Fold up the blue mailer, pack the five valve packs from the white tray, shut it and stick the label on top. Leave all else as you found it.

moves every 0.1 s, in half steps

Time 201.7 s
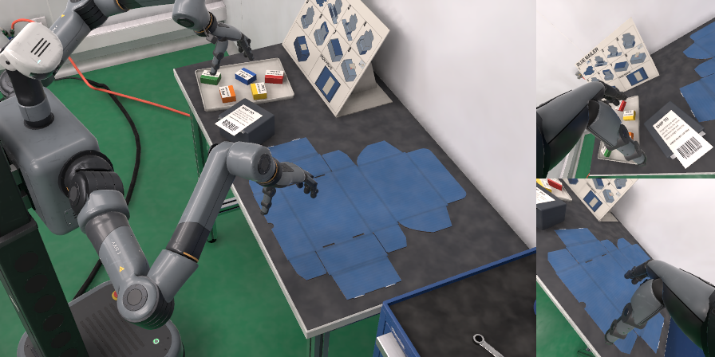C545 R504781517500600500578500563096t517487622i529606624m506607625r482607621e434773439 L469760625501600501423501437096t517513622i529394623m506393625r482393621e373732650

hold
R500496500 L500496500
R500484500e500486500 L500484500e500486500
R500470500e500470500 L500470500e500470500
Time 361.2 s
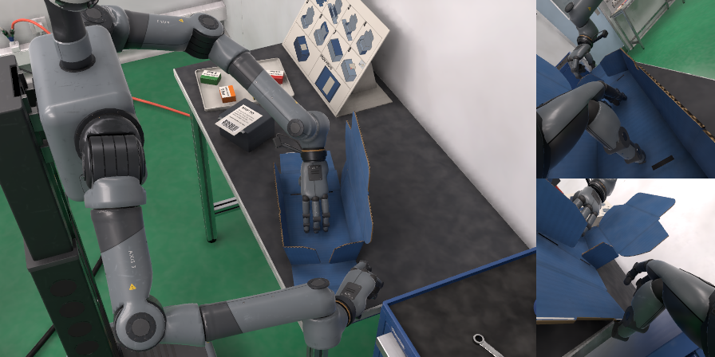C545 R549806469544582536538446576037t517510614i527583616m506544575r487540567e437756417 L520812535501600496493504600096t517511622i529395624m506393625r482393621e454726604

R487472516497488510500
R486468520496484512500 Lm500502500
R486468520496484512500
R492480512t502501500
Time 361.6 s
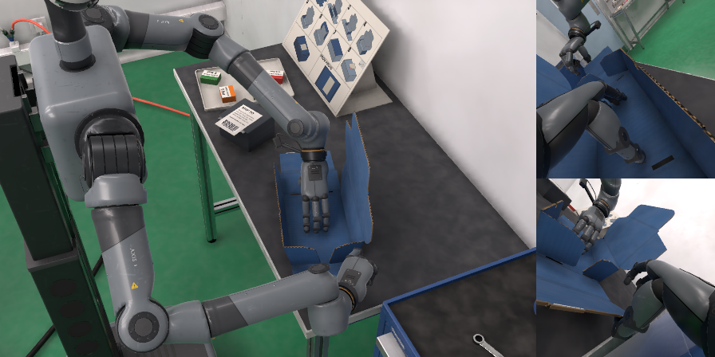C545 R545799472534586539533451581037t517510614i527583616m506544575r487540567e440751413 L520812535501600496493504600096t517511622i529395624m506393624r482393621e455726604

R500492504
Lm500502501
R502500501500500500500
hold
R502502501
hold
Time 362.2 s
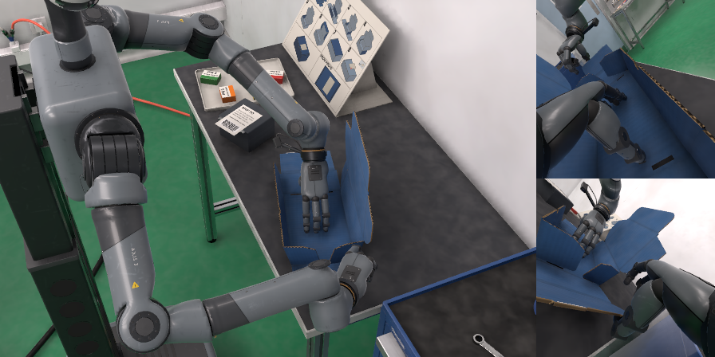C545 R545798473533586539532451581037t518510614i527583616m506544575r487540567e440751412 L520812535501600496493504600096t517511622i529395624m506393624r482393621e455726604

Rt500501500
hold
Rt499500500
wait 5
Lt499497500
hold
Lm500502501
hold
hold
Rt500500501 L497514501
hold
hold
Rt500501500
hold
Lt500497501
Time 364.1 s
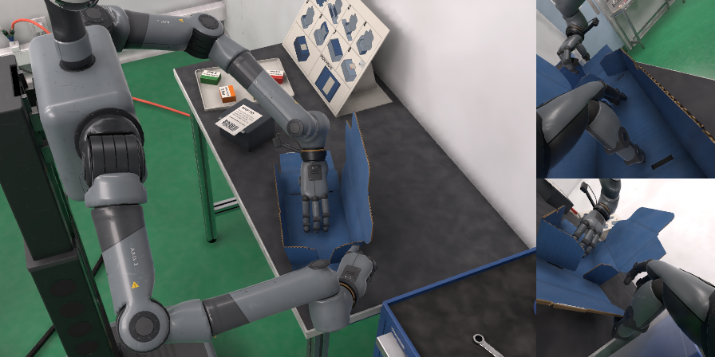C545 R545798473533586539532451581038t517509615i527583616m506544575r487540567e440751412 L520812535501600496493504600096t517511621i529395624m506393624r482393621e455726604

R498492508498494504500
R491478518496488507500t500501499 Lm500502502
R484466528493482510500e523470480 Lt500497501
R478462534492480512500t501501499e528466481
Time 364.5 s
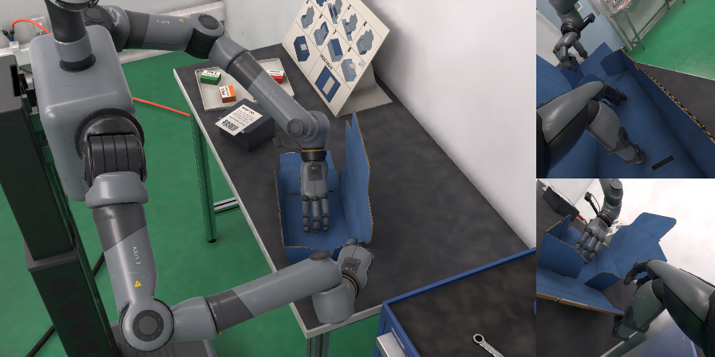C545 R542794476526588539527455585038t516509614i527583616m506544575r487540567e443747410 L520812535501600496493505600096t517511621i529395624m506393625r482393621e454726604

R476462539490476511500 Lm500502501
R473464545490476511500 Lm500501500
R473468549487476512500
R475470550488478510500
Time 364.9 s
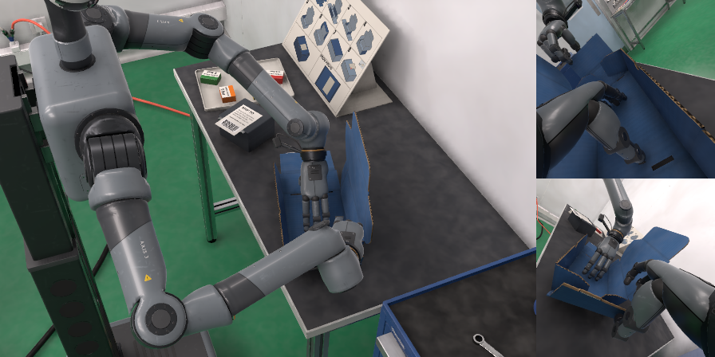C545 R535786485513593535515464592037t517510614i527583616m506544575r487540567e450741408 L520812535501600496493505600096t517511622i529395624m506393625r482393621e454726604

R477474554489482508500 Lm500501500
R481478555492484507500t501500500
R482484554493486505500
R483492552491486504500t501500501 Lm500501500
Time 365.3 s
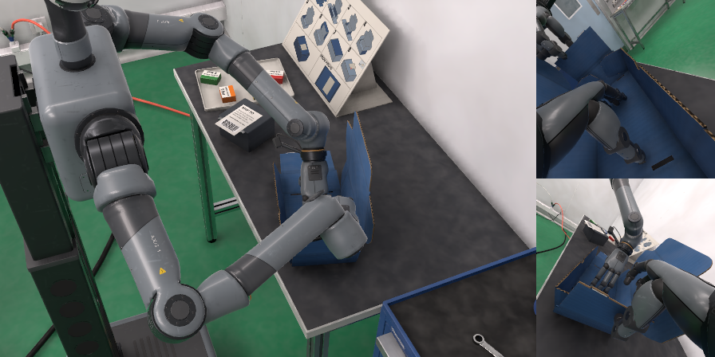C545 R530781496504596529505471595037t517509614i527583616m506544575r487540567e458739410 L520812535501600496493504600096t517511622i529395624m506393625r482393621e455726604

R484496548491488504500
R486498545494492504500
R492500529
R498502513500498500500
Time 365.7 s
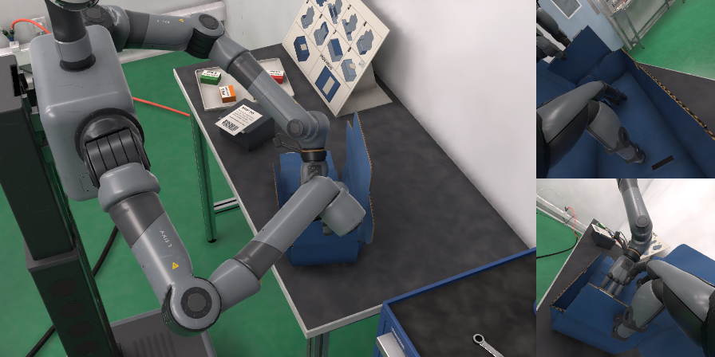C545 R527781505500597524499476597038t517509615i527583616m506544575r487540567e463739413 L520812535501600496493504600096t517511622i529395624m506393624r482393621e455726604

Rt500502500
hold
Lm500501501
hold
R503498504
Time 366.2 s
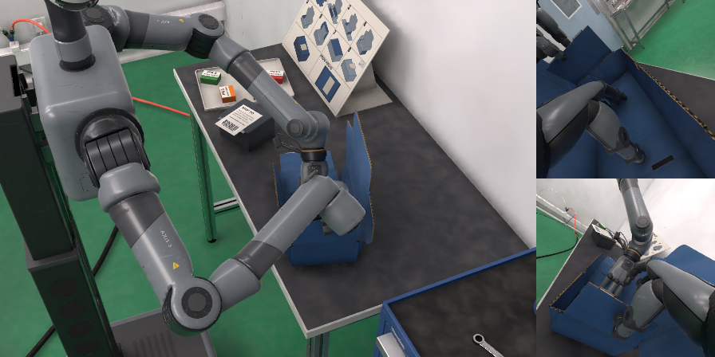C545 R527781505500597525499475597038t517509615i527583616m506544575r487540567e463739413 L520812535501600496493504600096t517511622i529395624m506393624r482393621e455726604

R503488508504500502500t500501499
R503480517506500501500
R503486526504500500500
R501496534504500500500i500500499
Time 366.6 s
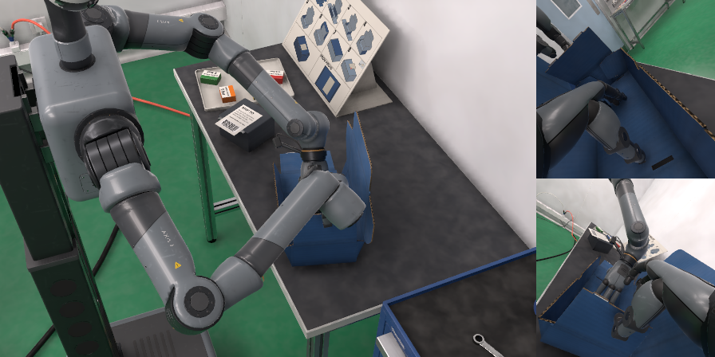C545 R527778509500596528499472596037t517510614i527583616m506544575r487540567e464740414 L520812535501600496493504600096t517511622i529395624m506393625r482393621e455726604

R500506536504500500500
R499512533506500501500t500501500i500499500 Lt501497501
R500516527506500501500t500504500i500496500m500500499r500500499
R500522522504500500500t500506500i499495500m500500497r500500497
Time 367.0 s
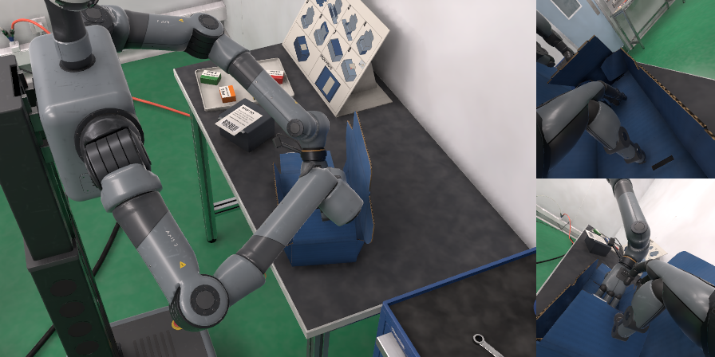C545 R526780516499595531499469595036t517510614i527581615m506544575r487540566e465743417 L520812535501600496493504600096t517511622i529395624m506393625r482393621e455726604

R501524521504500500500 Lt501497500
R503520517504500500500t500505499i500497499m500500497r500500497e501508507
R502512510t500505499i500497499m500500497r500500497
R503506504i500497499m500500497
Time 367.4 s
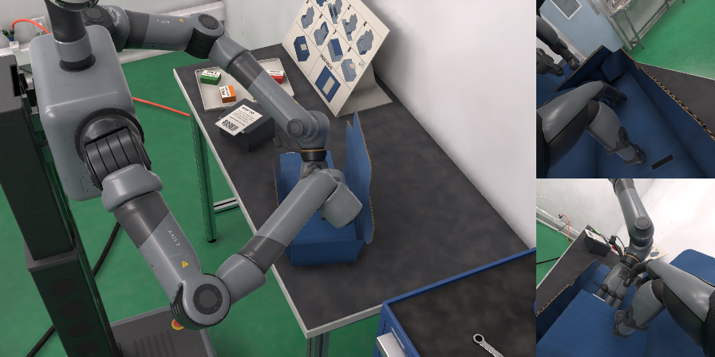C545 R526783519499594533499467594029t517515613i527576614m506544570r487540562e466745419 L520812535501600496493504600096t517510621i529395624m506392625r482393621e455726604

Rt501505499i500497499m500500497r500501498 L497512501
Rt501505499i500497499m500500497r500501498
Rt501505499i500497499m500500497r500501497 L497514501
Rt500504498i500497498m500500497
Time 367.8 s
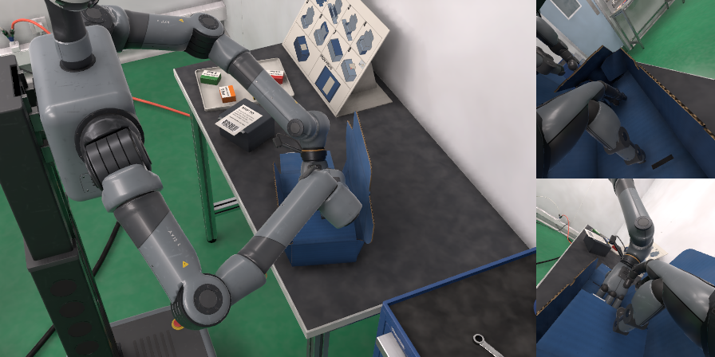C545 R526783519499594533499467594023t518519612i526573613m506544567r487542559e466745419 L520812535501600496493504600096t517510621i529395624m506392625r482393621e455726604

Rt500493498i501507499m500500507r500499507
Rt500490499m500499508r500498507
Rt500489499m500500507r500499506
Rt499492500m500501503r500500502
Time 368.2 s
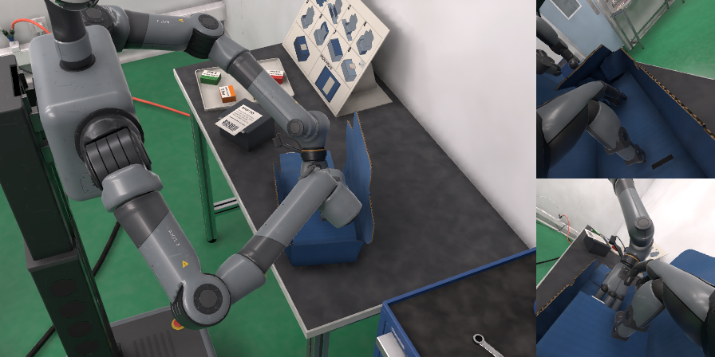C545 R526783519499594533499467594034t518511610i527580612m506543574r487540566e466745419 L520812535501600496493504600096t517510621i529395624m506392625r482393621e455726604

Rt499495500 Lt500498501
Lm500502501
Rt500499500
Rt500501500
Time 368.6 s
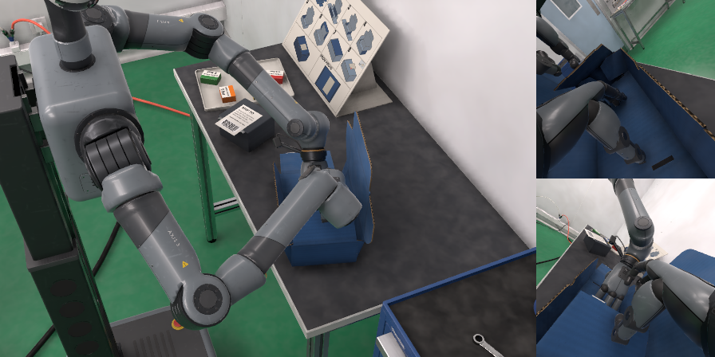C545 R526783519499594533499467594038t517508610i527580612m506544575r487540566e466745419 L520812535501600496493504600096t517511622i529395624m506393625r482393621e455726604

hold
Rt500503501 Lm500501500
hold
Rt500503501
